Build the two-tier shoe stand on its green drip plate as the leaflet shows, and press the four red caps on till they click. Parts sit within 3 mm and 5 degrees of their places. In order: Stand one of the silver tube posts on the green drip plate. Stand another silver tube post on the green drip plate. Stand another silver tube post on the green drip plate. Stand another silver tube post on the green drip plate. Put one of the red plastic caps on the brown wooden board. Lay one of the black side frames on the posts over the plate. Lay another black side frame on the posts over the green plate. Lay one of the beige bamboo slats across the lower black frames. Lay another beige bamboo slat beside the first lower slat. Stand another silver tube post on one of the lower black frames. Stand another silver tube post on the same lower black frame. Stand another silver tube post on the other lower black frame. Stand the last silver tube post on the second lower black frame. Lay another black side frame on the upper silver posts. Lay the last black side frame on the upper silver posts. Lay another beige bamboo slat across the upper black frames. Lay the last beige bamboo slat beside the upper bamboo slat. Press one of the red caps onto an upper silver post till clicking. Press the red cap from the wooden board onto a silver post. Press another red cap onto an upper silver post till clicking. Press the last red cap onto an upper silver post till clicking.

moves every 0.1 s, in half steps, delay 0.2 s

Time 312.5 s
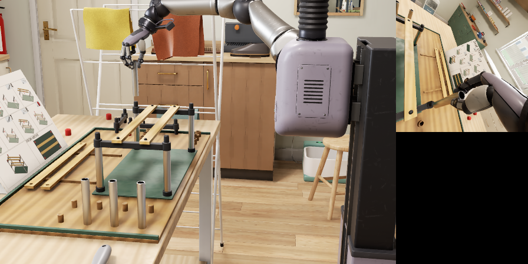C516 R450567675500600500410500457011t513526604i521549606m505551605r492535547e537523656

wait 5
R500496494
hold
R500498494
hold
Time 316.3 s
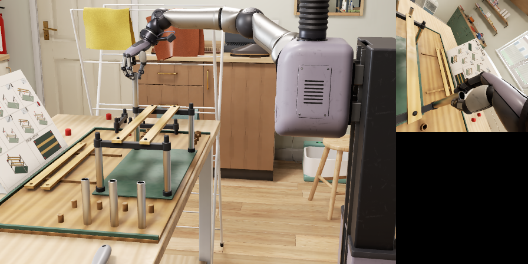C516 R450576674498600497410497457011t512526605i521548606m505551605r491536547e540534662

R500496497t500498500i500503500m500503500
R502484496t500497500i500504500m500504500
R500462494t500493499i501510499m500508500r500499502
R498446474t501495499i499510499r500498505
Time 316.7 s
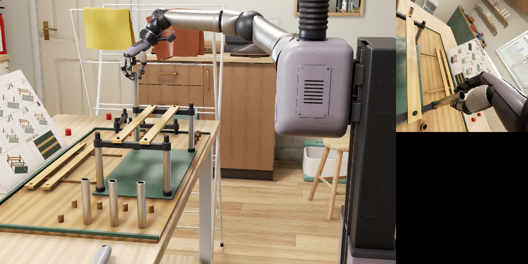C516 R450576674498600497410497457014t512524605i521550606m505552605r491536547e540536662

R494446437t501497500i499507500m500504500r501498506
R492466402i499502500r501499505
R490492376r500500504
R489516366t500501500r500500502
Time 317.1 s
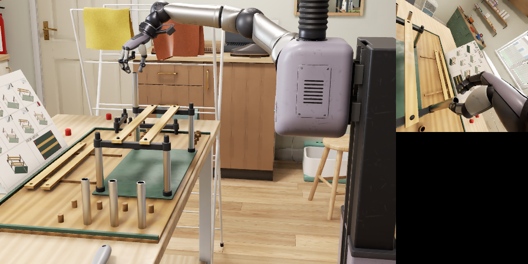C516 R450568669498600497410497457029t512518604i520560606m505560605r492534552e541532661

R488528362e497492497
R487534361500500500500e488490492
R487534361e478484485
R487532361r500500501e469478477
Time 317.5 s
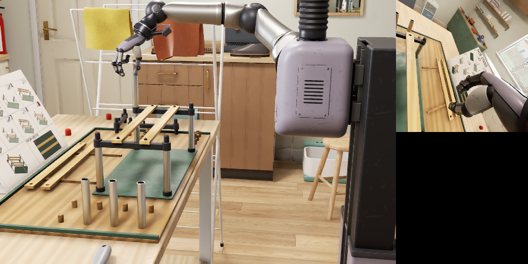C516 R448570650498600497410497457028t513519605i520560605m505560605r492534555e542530661

R488532362500500500500e462474470
R488532362e455470462
R488534362501500499500e447468454
R488534362
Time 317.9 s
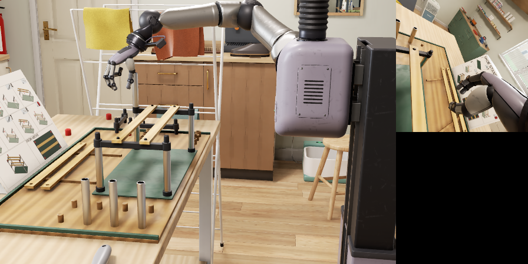C516 R445575627499600497410498457028t513519605i520560605m505560605r492534556e538527658

R488534362
R487534363
R488534362
R487534363501500501500e435474408
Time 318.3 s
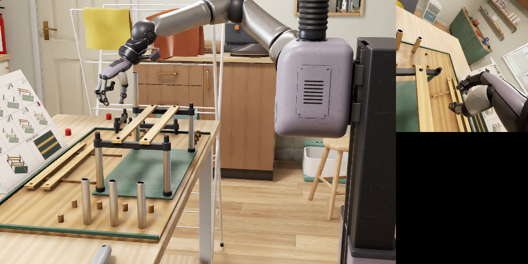C516 R443582601500600498410499457028t513519605i520560605m505560605r492534556e525519645

R487536363
R488538365
R489540364
R489540364500498500500
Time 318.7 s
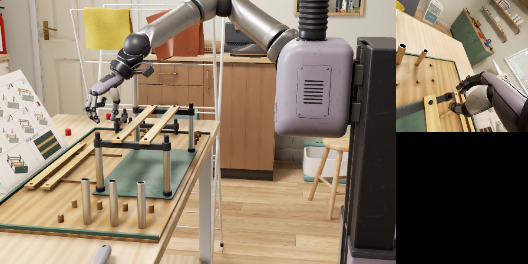C516 R440587582499600499410499457028t513519605i520560605m505560605r492534556e517516634

R489540364e453518386
R488542365e458530389
R488542371501500501500e464538392
R490542388
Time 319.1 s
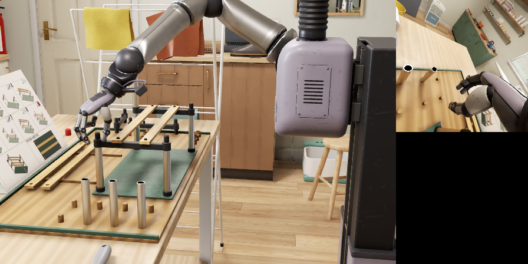C516 R438594559500600499410500456028t513519605i520560605m505560605r492534556e508516614

R494544419
R498538453500500500500e483534461
R499526482e491522487
Re494512500
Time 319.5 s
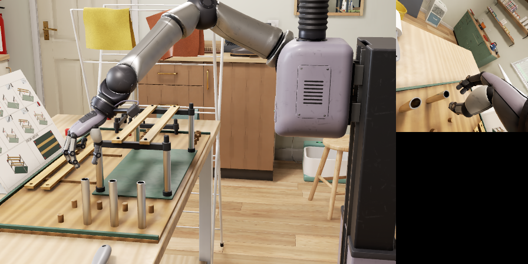C516 R436602539500600500410500456028t513519605i520560605m505560605r492534556e503522598

hold
hold
hold
hold
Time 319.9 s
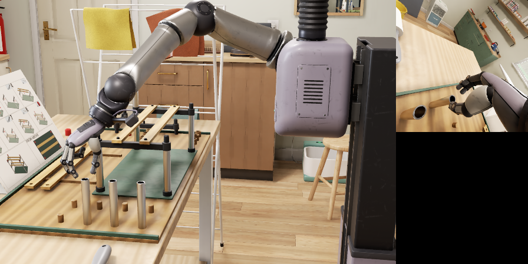C516 R436605537500600500410500456028t513519605i520560605m505560605r492534556e501525596

hold
hold
hold
R501498501
R503500503
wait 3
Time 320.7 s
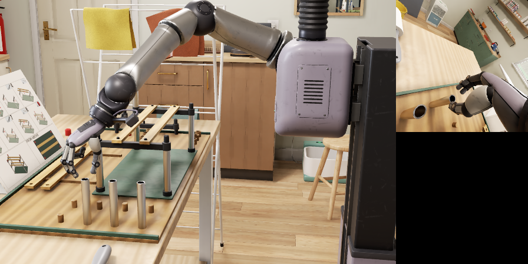C516 R436605537500600500410500456028t513519605i520560605m505560605r492534556e501525596

R500514500
R501530501500502500500
R501542501
R501540501
R501528499
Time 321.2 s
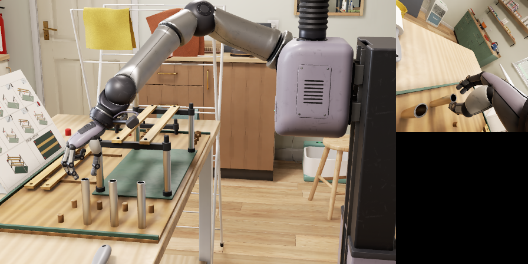C516 R436607538500600500410500457028t513519605i520560605m505560605r492534556e501526595

hold
hold
hold
hold
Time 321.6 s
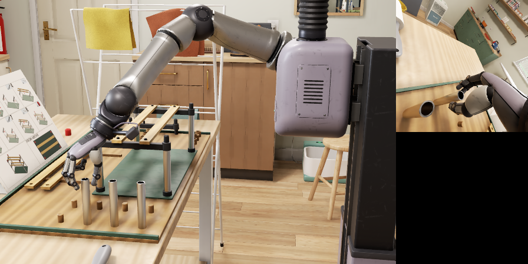C516 R436613538500600500410500457028t513519605i520560605m505560605r492534556e500528593

Rt500505500i500495500m500495500
hold
Rt500505500i500495500m500495500
Rt500505500i500494500m500495500
Rt500505500i500495500m500495500
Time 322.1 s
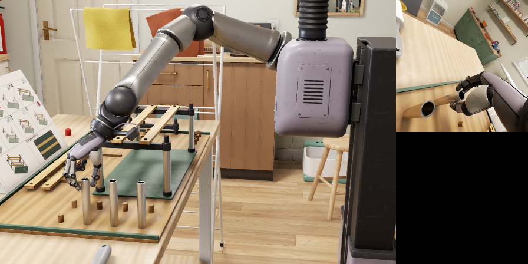C516 R436613538500600500410500457020t513523605i520555605m505556605r492534556e500528593

Rt500505500i499494500m500495500
Rt500501500i499498500m500499500
Rt500506498i499497499m500498499r500500499
Rt501511496i499496498m500497498r500500497
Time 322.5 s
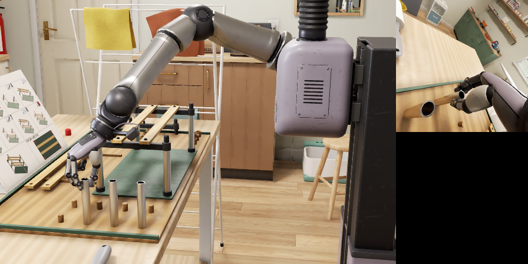C516 R436613538500600500410500457013t513525605i520551606m505551606r492534556e500528593

Rt501513496i499494498m500496498
R501486499r500500498
R503464500t501510497m500495498r500500498
R501440501r500500498e509474522
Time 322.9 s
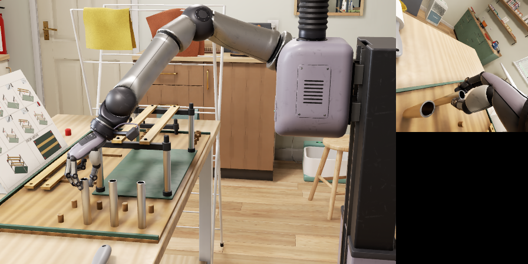C516 R436613538500600500410500457011t512527604i520551606m505551605r492534553e500528593

R503424503r500500498e511470527
R509416516e517460539
R520410536r500500498e527446554
R532408562e539436573
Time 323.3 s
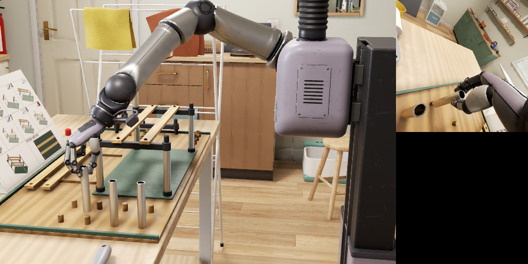C516 R436602539500600500410500457011t512527604i520551606m505551605r492534551e502523597

R540408583e548436589
R545410594r500501498e558442599
R548412597e562452603
R548414597e567462604
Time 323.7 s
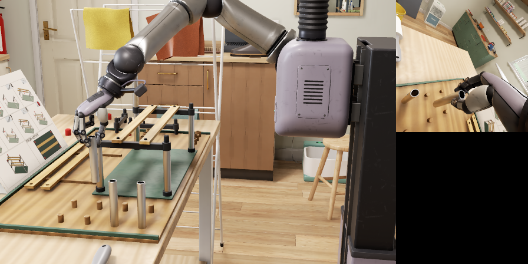C516 R441589549500600500410500457011t512527604i520551606m505551605r492534549e507515607

R548414597e572472602
R549424604r500501499e576484604
R553444611e579498604
R557466619e583512606
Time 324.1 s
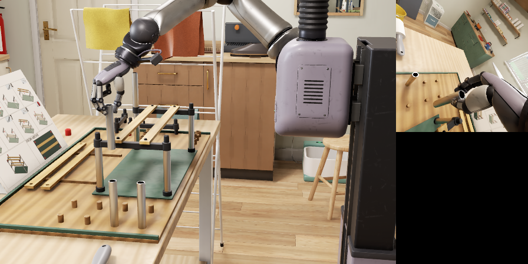C516 R449573567499600500410499457011t512527604i520551606m505551605r492535547e522506628

R558484623e587526605
R558490626e590538602
R559494627e593550596
R559494627e595560589
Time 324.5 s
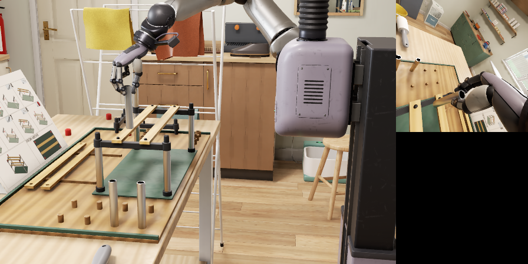C516 R458568585499600500410499457011t512527604i520551606m505551605r492536547e532508641

R558494626e597572582
R558494626e594586574
R558494623e587608566
R559496625e581624556
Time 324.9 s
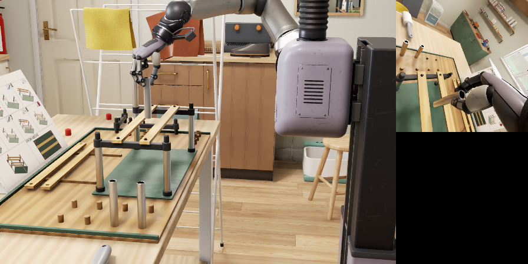C516 R467567607499600499410499457011t512527604i520551606m505551605r492536547e548517657

R558496626e574628543
R559496627e568618527
R558494629
R559494627
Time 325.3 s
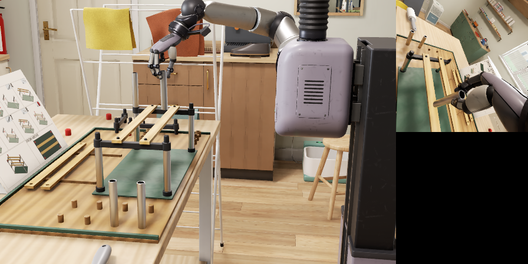C516 R477566628499600499410499457011t512527604i520551606m505551605r492536547e563537667

R558494626e547574501
R558494626e537560496
R556496624e533544494
R547504606
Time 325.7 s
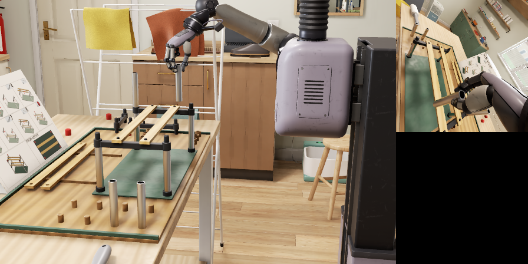C516 R487565649499600499410499457011t512527604i520551606m505551605r492536547e572553669

R533518575
R519524542
R509518519
hold
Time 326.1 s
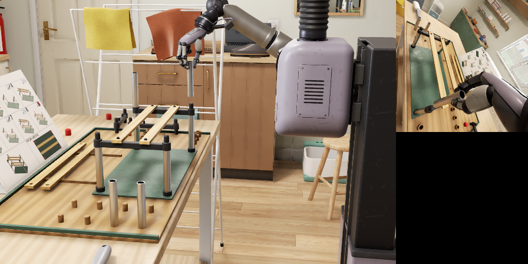C516 R495566666499600499410499457011t512527604i520551606m505551605r492536547e577560668

R500502500
hold
hold
hold
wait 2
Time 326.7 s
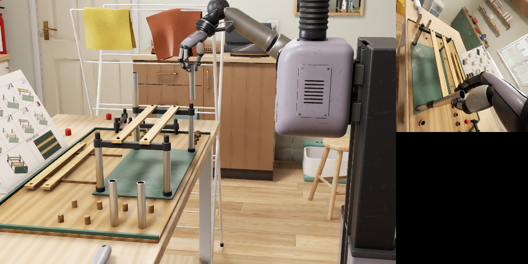C516 R495568667500600500410500457011t512527604i520551606m505551605r492536547e578561668

hold
R499498496
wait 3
R497504497497500503500
R497508497494500505500
R499512499
R499510499
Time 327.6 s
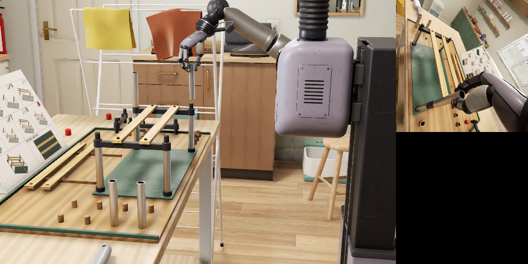C516 R495568667499600499410499457011t512527604i520551606m505551605r492536547e578561668

R499510499
R499512499
R500518497
R500522497
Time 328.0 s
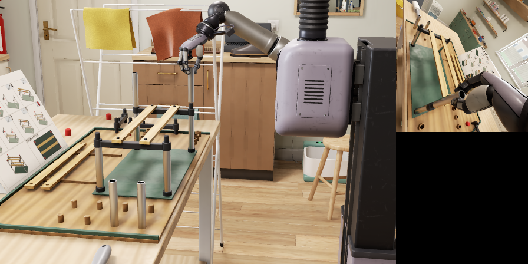C516 R495570667498600497410497457011t512527604i520551606m505551605r492536547e579563667

R500526497
R499524499
R499516499
hold
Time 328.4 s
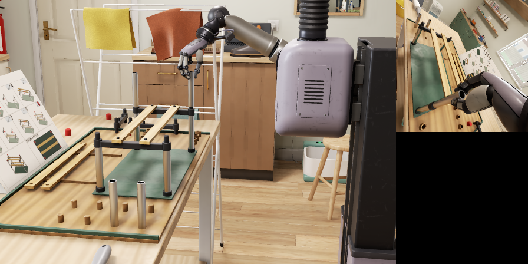C516 R495574667498600497410497457011t512527604i520551606m505551605r492536547e580565667

R500502497
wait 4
Rt501505499i500497499m500497499
R499498499t500501500i500500501m500499500
Rt500499500i500502500m500502500
R499492499t500497500i499503500m500503500
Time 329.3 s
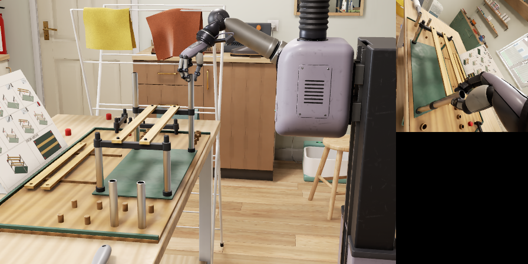C516 R495576667498600497410497457012t513527605i521551606m505551605r492536547e580566666

R499472496t500496500i500504499m500504500
R495450486t500493500i500508500m500507500r500499502
R485444454t500495500i500506500m500505500r500498505
R473454417r500498505
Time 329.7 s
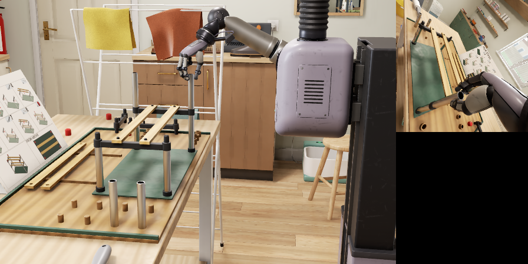C516 R495574667498600497410497457019t512523605i520555606m505555605r492536547e580565667

R464480386r500499505
R459506372r500500504
R458526368500500500500
R458536368
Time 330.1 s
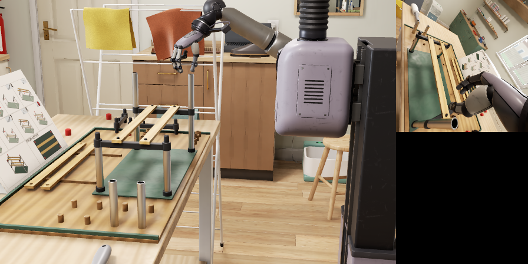C516 R490567654498600498410497457028t512519605i520560606m505559605r492534553e577559668

R457540366500500500500r500500501
R457540366
R457540366500500500500
R458538368
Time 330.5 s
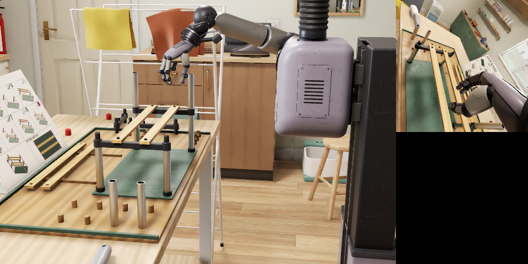C516 R483573632498600498410498457028t512519605i520560606m505559605r492534555e572552669

R458538368
R458538368500500500500
R457540366
R457540366
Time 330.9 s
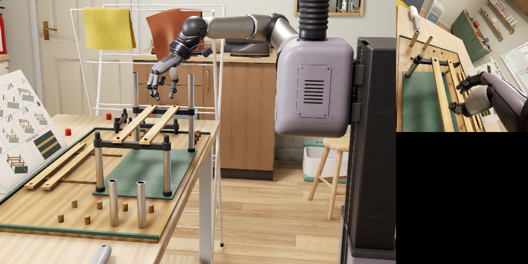C516 R476579610499600499409498458028t512519605i520560606m505559605r492534555e559538667

R457540366
R458538365500498500500e378458414
R458538365e381474405
R458538365e386488398
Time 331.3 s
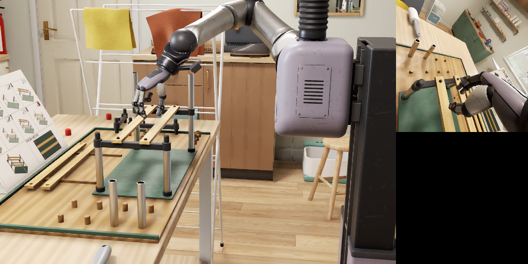C516 R469586589499600499409499458028t512519605i520560606m505559605r492534555e539524657

R458538365e393498389
R458538365e403508388
R457538366501500501500e413518384
R458538368e424526380
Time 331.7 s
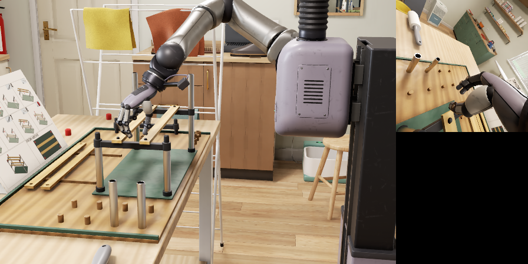C516 R462593567500600500410500457028t512519605i520560606m505559605r492534555e519520640

R458536371e435534381
R462538378
R470540405
R482542438
